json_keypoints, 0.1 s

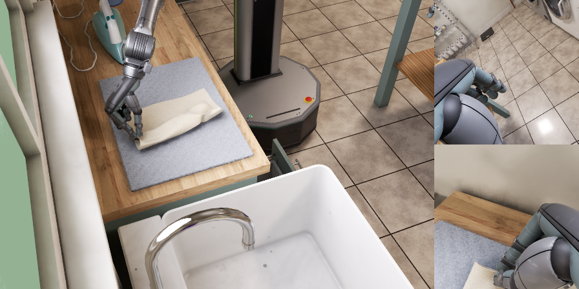R 738 -775 909, 44 15 -88, 9 -99 -13, 0, tips 18 43 149, 20 60 149, 8 53 75, -12 51 66, -26 50 61. L 729 265 1006, 0 0 -100, -100 0 0, 114, tips 18 13 147, 25 -124 148, 5 -124 149, -15 -125 145, -33 -123 122. Camera 1721 -848 1879, -64 21 -73, 34 94 -3
{"right": {"points": [685.1, -793.1, 1015.3, 737.3, -764.8, 910.6, 739.1, -784.5, 908.0], "thumb": [17.5, 43.2, 149.2], "index": [20.2, 59.6, 148.9], "middle": [7.7, 53.3, 74.8], "ring": [-11.9, 51.4, 66.3], "little": [-26.1, 49.6, 60.5]}, "left": {"points": [729.1, 264.9, 1125.7, 661.8, 265.2, 1005.8, 796.0, 265.2, 1005.6], "thumb": [17.9, 12.6, 147.0], "index": [25.1, -124.1, 148.4], "middle": [4.8, -124.5, 149.1], "ring": [-14.9, -125.3, 144.6], "little": [-33.4, -122.9, 122.4]}}

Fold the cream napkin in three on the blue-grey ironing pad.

{"right": {"points": [684.6, -793.0, 1012.8, 738.7, -765.3, 908.8, 740.3, -785.1, 906.4], "thumb": [18.7, 58.6, 144.4], "index": [21.9, 49.0, 145.0], "middle": [7.7, 53.1, 75.4], "ring": [-12.0, 51.3, 66.4], "little": [-25.2, 48.8, 61.1]}, "left": {"points": [728.9, 264.9, 1125.7, 661.6, 265.1, 1005.8, 795.8, 265.1, 1005.7]}}
